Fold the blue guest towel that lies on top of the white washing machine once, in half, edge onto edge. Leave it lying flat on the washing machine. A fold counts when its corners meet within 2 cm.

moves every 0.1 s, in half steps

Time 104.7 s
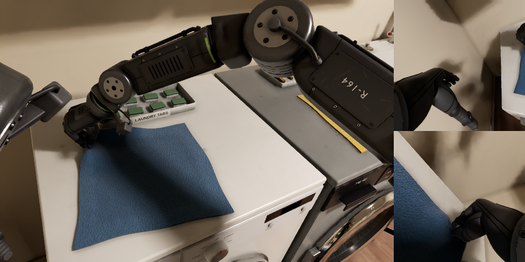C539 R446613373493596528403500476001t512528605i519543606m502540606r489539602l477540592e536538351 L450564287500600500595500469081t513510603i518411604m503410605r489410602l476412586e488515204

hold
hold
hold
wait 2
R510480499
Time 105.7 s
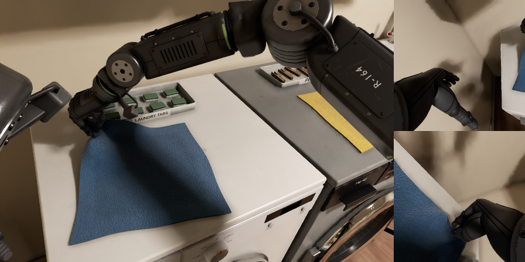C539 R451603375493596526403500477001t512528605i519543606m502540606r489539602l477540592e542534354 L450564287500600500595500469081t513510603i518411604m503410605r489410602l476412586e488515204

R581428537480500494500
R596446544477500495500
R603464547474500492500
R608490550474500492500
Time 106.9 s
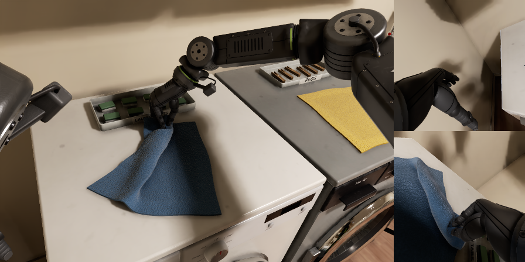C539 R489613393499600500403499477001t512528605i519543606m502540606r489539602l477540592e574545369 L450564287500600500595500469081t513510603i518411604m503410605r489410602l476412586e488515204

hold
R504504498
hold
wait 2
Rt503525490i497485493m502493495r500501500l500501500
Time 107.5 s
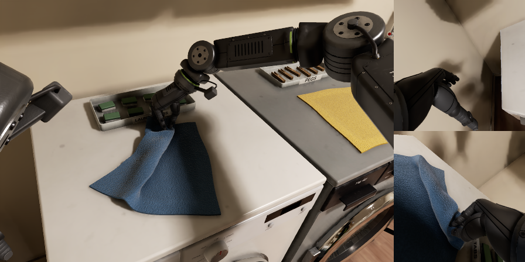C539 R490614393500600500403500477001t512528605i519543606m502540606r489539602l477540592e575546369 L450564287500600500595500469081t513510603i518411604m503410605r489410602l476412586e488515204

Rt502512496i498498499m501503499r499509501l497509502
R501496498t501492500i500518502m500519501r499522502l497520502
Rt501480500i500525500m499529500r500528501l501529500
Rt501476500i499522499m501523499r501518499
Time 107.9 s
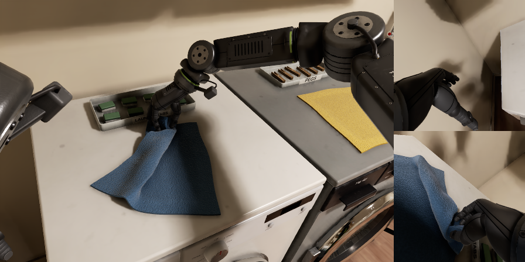C539 R490614393500600500403500477032t513518605i518562607m501563607r488563604l475565594e575546369 L450564287500600500595500469081t513510603i518411604m503410605r489410602l476412586e488515204

R502498497t500480499i499514498m502513498r502508498l503512498
Rt500487499i500506499r501506498l501504498
Rt500492499
Rr500503500
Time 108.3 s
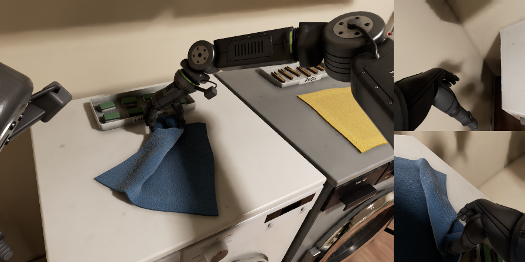C539 R490614393500600500403500477056t513502604i518571606m503571605r490571602l477572592e575546369 L450564287500600500595500469081t513510603i518411604m503410605r489410602l476412586e488515204

R502496497t500499500
Rt499501500
R502494497t499502500
R502492497t499503500
R502486497500504500500t500504501
R503476495500508500500t500504501
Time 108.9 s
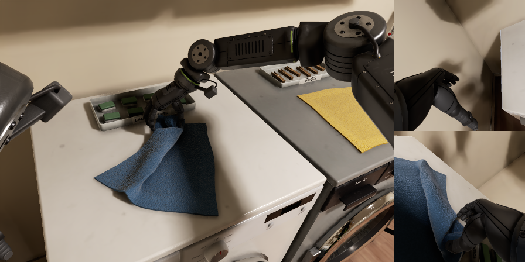C539 R490613393500600500403500477053t512505604i518571606m503571605r490571602l476572591e575546369 L450564287500600500595500469081t513510603i518411604m503410605r489410602l476412586e488515204

R502464489500516500500
R498452477500522500500
R488444461501530498500
R477442444501536498500
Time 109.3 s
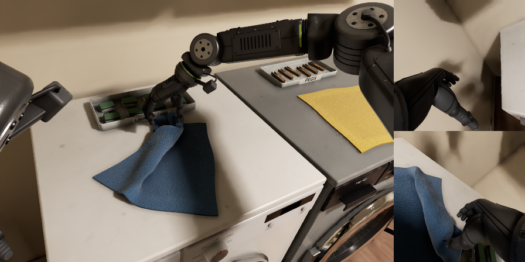C539 R489607391500600500401500489051t513508605i518571606m503571605r490571602l476572591e578541368 L450564287500600500595500469081t513510603i518411604m503410605r489410602l476412586e488515204

R467450430501542498500
R461460421500544500500e451392451
R457470416499544502500
R456480418499544502500
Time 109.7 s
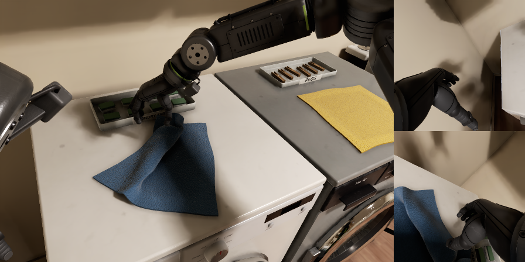C539 R483600379500600500401500513051t513508605i518571606m503571605r490571602l476572591e572524361 L450564287500600500595500469081t513510603i518411604m503410605r489410602l476412586e488515204

R457490424500540500500e397402406
R459500428500536500500e409436421
R459510428500536500500e429476451
R455518427500540500500e444508480
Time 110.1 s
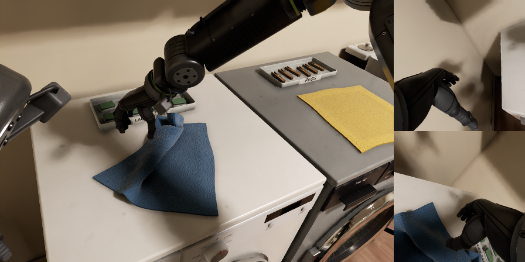C539 R476600367501600500406501534051t513508605i518571606m503571605r490571602l476572591e557511347 L449564287500600500595500469081t513510603i518411604m503410605r489410602l476412586e488515205

R451528429499544502500e445530497
R449538433501544503500e442548505
R453548440501540503500e440558508
R460556452501532503500e443564510
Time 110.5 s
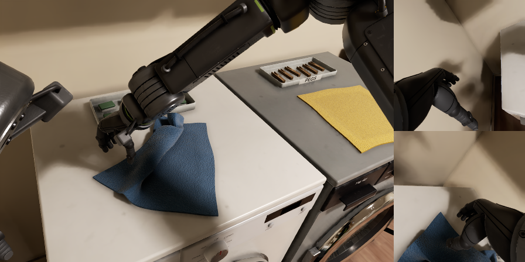C539 R469605357502600500415501553051t513508605i518571606m503571605r490571602l476572591e548517347 L450564287500600500595500469081t513510603i518411604m503410605r489410602l476412586e488515205

R472556467501522503500e455564514
R482552481e469562518
R489536491e485548516
R496520495
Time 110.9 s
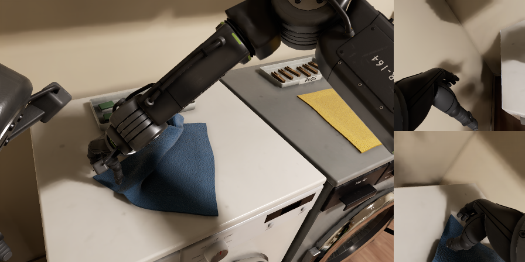C539 R463614352501600501423500563051t513508605i518571606m503571605r490571602l476572591e542526350 L449564287500600500595500469081t513510603i518411604m503410605r489410602l476412586e488515204

hold
hold
hold
R502500501
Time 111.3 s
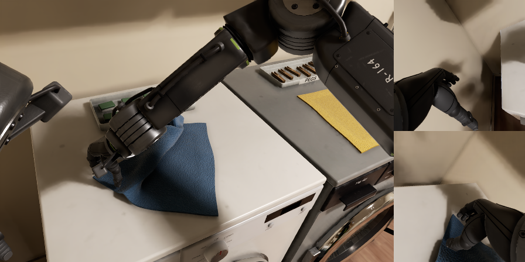C539 R463616351500600500423500563051t513508605i518571606m503571605r490571602l476572591e542528350 L450564287500600500595500469081t513510603i518411604m503410605r489410602l476412586e488515204

R503506517500506500500
R505512529499512502500
R505518532499516502500
R505518525499516502500
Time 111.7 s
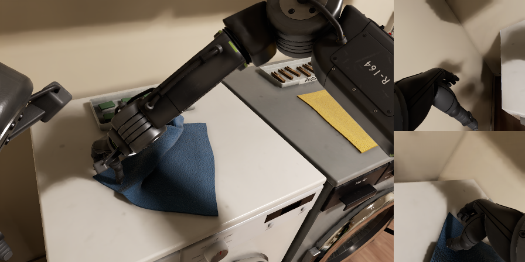C539 R463618356500600500427500568051t513508605i518571606m503571605r490571602l476572591e542529351 L450564287500600500595500469081t513510603i518411604m503410605r489410602l476412586e488515205

R503514514
R502510504500506500500
hold
R502506501
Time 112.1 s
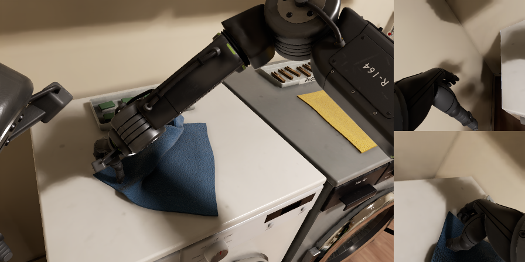C539 R463619357500600499430501571051t513507605i518571606m503571605r490571602l476572591e541530351 L450564287500600500595500469081t513510603i518411604m503410605r489410602l476412586e488515205

hold
Rt499502500
hold
R501504498
Rt499503500
Rm500499500l500499500
R504504498t499506500i500495500m500495500r500495500l500493500
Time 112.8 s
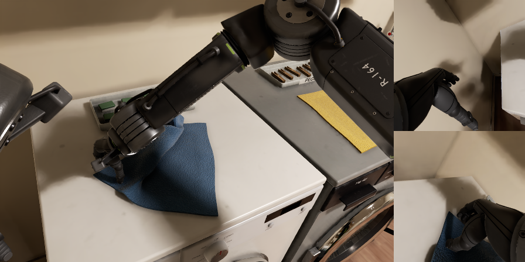C539 R463619357500600499430501571052t513507604i518571606m503571605r490571602l476572591e541531351 L450564287500600500595500469081t513510603i518411604m503410605r489410602l476412586e488515205

R505504496504500501500
R506504494t500505500i500495500m500495500r500495500l500494500
R506504494t500505500i500495500m500495500r500495500l500494500
R509504494t500505500i500495500m500495500r500495500l501494500
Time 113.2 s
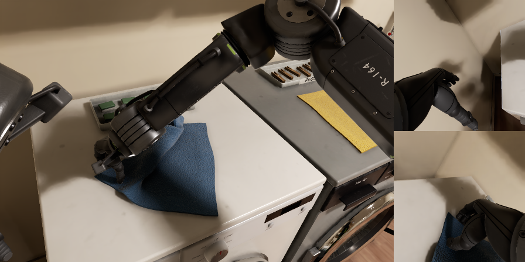C539 R464619356500600500430500571043t513509604i518565606m504565605r490565602l476563591e541530351 L450564287500600500595500469081t513510603i518411604m503410605r489410602l476412586e488515205

R509504494t500505500i500494500m500495500r500495500l501494500
R509504494t500505500i500494500m500495500r500495500l500495500
R507504493502498501500t499505500i500494500m500495500r500495500l500495500
R507504493t499505500i500494500m500495500r500495500l500495500
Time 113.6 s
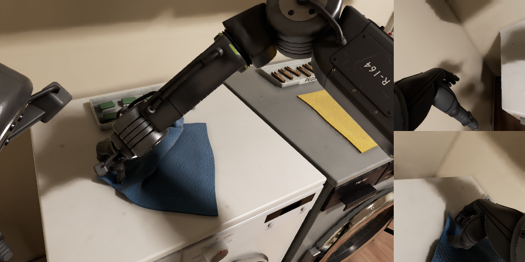C539 R465619355500600500430500571031t513514604i518558606m504558605r490558602l477556591e541530351 L450564287500600500595500469081t513510603i518411604m503410605r489410602l476412586e488515205

R507504493i500494500m500495500r500495500l500495500
R509504494t500504501i500494500m500495500r500495500l500496500
R509504494t500504501i500494500m500495500r500495500l500496500
R509504494t500504501i500493500m500495500r500494500l500496500
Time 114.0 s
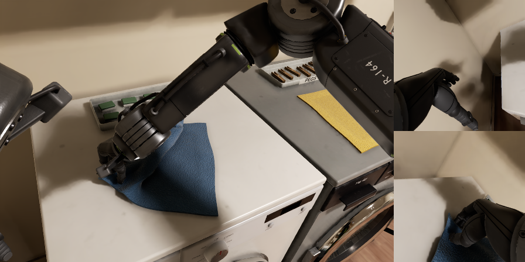C539 R466619354500600500429500571019t513520605i518550606m504552605r490552602l477551591e542529351 L450564287500600500595500469081t513510603i518411604m503410605r489410602l476412586e488515205

R509506494t499506500i500493500m500495500r500494500l500496500
R509506494t499506500i500493499m500495500r500494500l500495500
R509504494t499506500i500492499m500494500r500494500l500495500
R509504494t499506500i500494498m500494500r500494500l500495500
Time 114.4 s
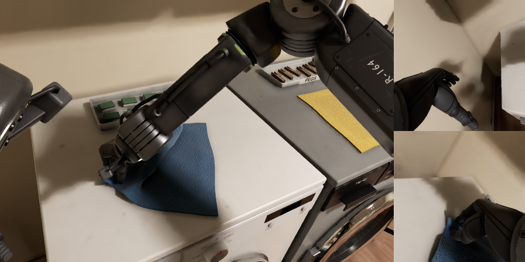C539 R467619353500600501429499571007t513526605i518544606m504546606r490545603l476545592e543529352 L450564287500600500595500469081t513510603i518411604m503410605r489410602l476412586e488515205

R509506494t499507499m500494499r500494499l501495500
R507506493t499503499i499497499m500494499r500495499
Rt500510497i499493497m500497498
Rt501518494i498489496m500496497l500499500
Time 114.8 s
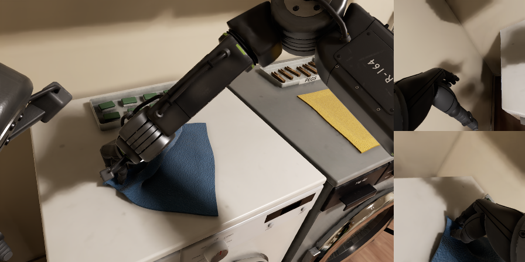C539 R468619353500600501429499571004t513526605i518543606m503542606r489540603l477540592e543529352 L450564287500600500595500469081t513510603i518411604m503410605r489410602l476412586e488515205

Rt502526490i498485493m501494496
Rt502527489
Rt502526490
hold
Rt502525490
R503504499
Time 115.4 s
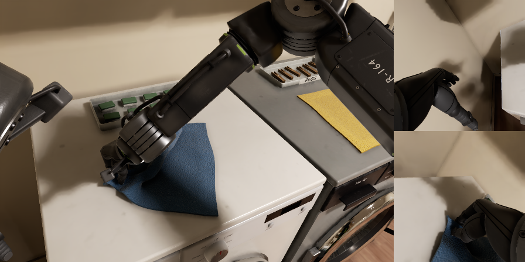C539 R468619353500600501429499571002t513528605i518544606m504542606r489540603l477540592e543529352 L450564287500600500595500469081t513510603i518411604m503410605r489410602l476412586e488515205

R501492498e506504506
R501474498502498501500e517502514
R507448497502492504500e537492520
R515424495503484509500
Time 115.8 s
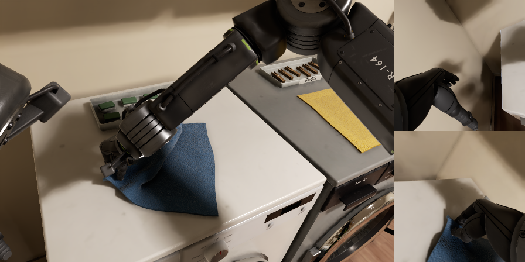C539 R468614353499600501428498569002t513528605i518544606m504542606r489540603l477540592e546529354 L449564287500600500595500469081t513510603i518411604m503410605r489410602l476412586e488515205

R526416493504474512500
R534420491506466516500
R542432491506462516500
R547446490506460516500
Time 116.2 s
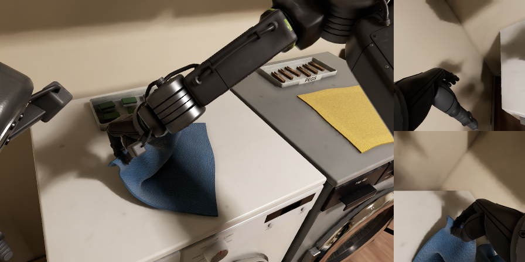C539 R473601352489599503417489554002t514529605i518544606m504542606r489540603l477540592e560525358 L450564287500600500595500469081t513510603i518411604m503410605r489410602l476412586e488515204

R550458490506462516500
R552466486506460516500
R553472485506460516500
R556478484505460518500
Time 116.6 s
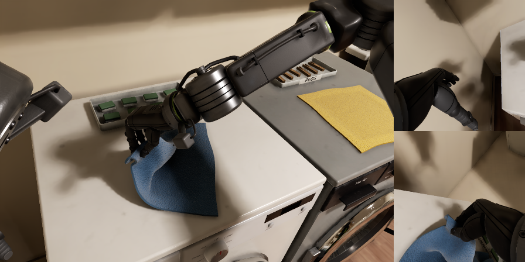C539 R480596351480598504409481536002t514529605i518544606m504542606r489540603l477540592e577529364 L450564287500600500595500469081t513510603i518411604m503410605r489410602l476412586e488515204

R559486484505462518500
R561494483505462518500
R564504480508460517500e595570508
R564512475508460517500e587534495
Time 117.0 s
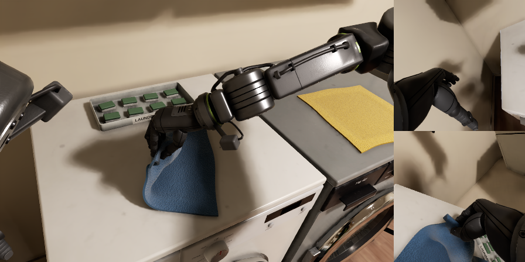C539 R490595348470595501406470514002t515529605i518545606m504543606r489540603l477540592e595541367 L450564287500600500595500469081t513510603i518411604m503410605r489410602l476412586e488515204

R568528473506462516500e572504485
R575546473506468513500
R574564475502478508500
R562576479501488503500
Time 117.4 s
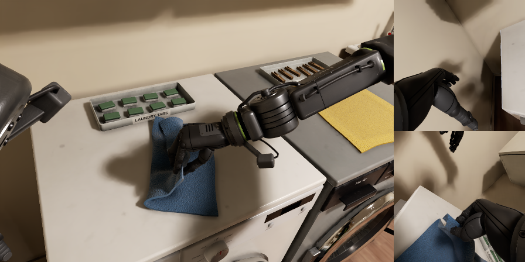C539 R502602343461592498408461494002t515529605i517545606m504543606r489540603l477540592e606543365 L450564287500600500595500469081t513510603i518411604m503410605r489410602l476412586e487515204

R546574485500494500500
R531564489
R519544493
R511524495
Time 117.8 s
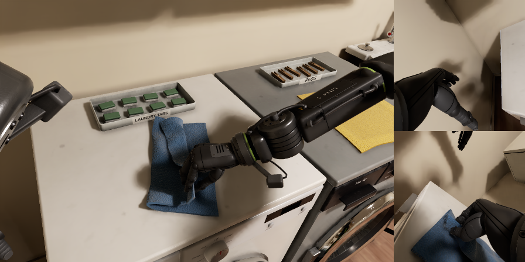C539 R507612342461592497408461492002t515529605i517545606m504543606r489540603l477540592e610549365 L450564287500600500595500469081t513510603i518411604m503410605r489410602l476412586e487515205

hold
hold
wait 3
R501498498500504500500
R504498498499506497500t500519493i499487495m499497498r500502500l499503501
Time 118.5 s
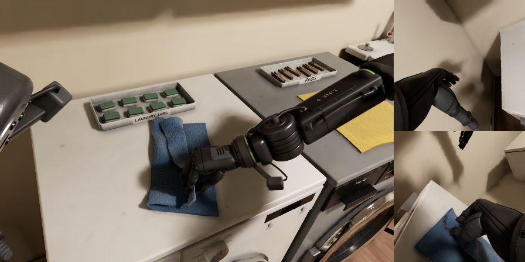C539 R507613342461592497408461493002t515529605i517545606m504543606r489540603l477540592e610549365 L450564287500600500595500469081t513510603i518411604m503410605r489410602l476412586e487515205

R508496498500506493500t498505498i500501499m499507500r500507500l498512501
R516496498502504487500t498491499i500514500m499513499r499519500l499522501
R524496499503502478500t498487500i500516500m500517500r500516500l501520499
R533498500503500471500t498486500i500515498m500513499r501510499
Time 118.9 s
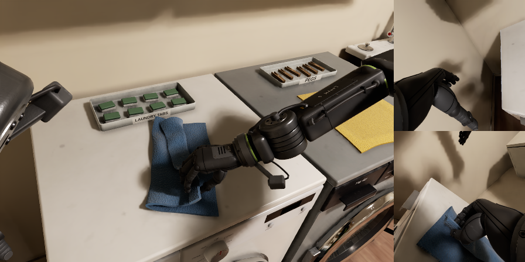C539 R509613342467594499406467495020t513523604i518556606m503555605r489555603l475559593e609546364 L450564287500600500595500469081t513510603i518411604m503410605r489410602l476412586e487515205

R540500500503500463500t499493501i500507499m500507500r501507499
R546502499501500458500t500498500i500502499m500502500
R549502499503500456500
R547502498502500453500i500499500
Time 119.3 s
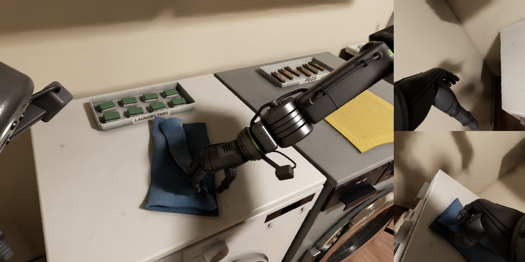C539 R517613343489599500401489495033t513517604i518562605m503562605r490562602l477564592e605531362 L450564287500600500595500469081t513510603i518411604m503410605r489410602l476412586e487515205

R547500498501500455500
R543494497501500458500e395368433
R530482498502498472500e410384426
R514466504502500487500e444414432
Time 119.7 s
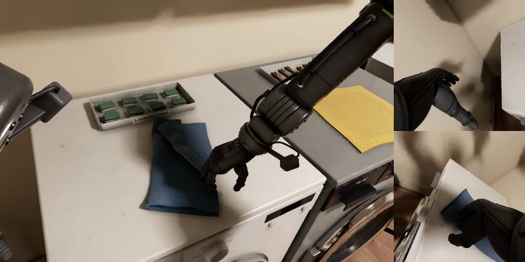C539 R525613343513599501401513495032t513517604i518562605m503562605r490562602l477564592e590510352 L449564287500600500595500469081t513510603i518411604m503410605r489410602l476412586e487515205

R502450516e535484480
R496436528e588534512
R492428541499500502500
R488422552
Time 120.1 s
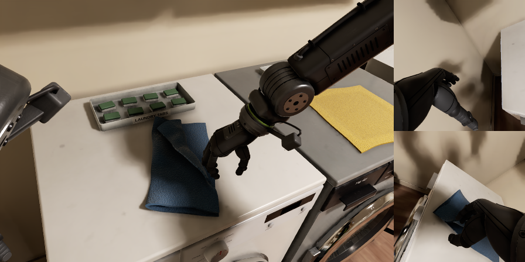C539 R524603347514599502401514496032t513517604i518562605m503562605r490562602l477564592e599510350 L450564287500600500595500469081t513510603i518411604m503410605r489410602l476412586e488515205

R478420559498498503500
R473422563
R472428561
R475438553
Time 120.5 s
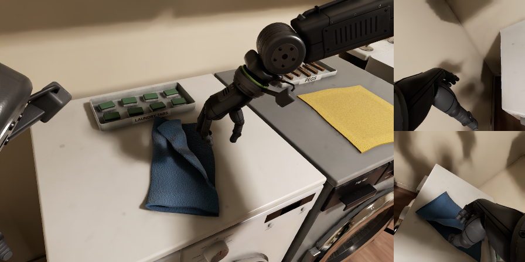C539 R520591358513599500401513495032t513517604i518562605m503562605r490562602l477564592e607518354 L449564287500600500595500469081t513510603i518411604m503410605r489410602l476412586e488516205

R480448537
R485460523e489502505
R491474511e492498502
Re494496501
